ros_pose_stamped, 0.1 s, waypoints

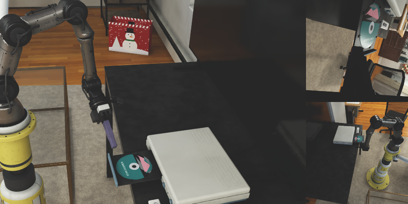R 342 -90 51, 22 -80 -55, 15 -53 83, 0. Camera 221 -1051 865, 21 81 -55, 97 -22 6
pose: {position: {x: 0.3420, y: -0.0898, z: 0.0508}, orientation: {x: 0.872, y: 0.121, z: 0.063, w: 0.469}}
gripper: {position: 0.0000}

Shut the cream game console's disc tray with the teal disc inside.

pose: {position: {x: 0.2907, y: -0.1222, z: 0.0312}, orientation: {x: 0.877, y: 0.131, z: 0.068, w: 0.457}}
gripper: {position: 0.0004}
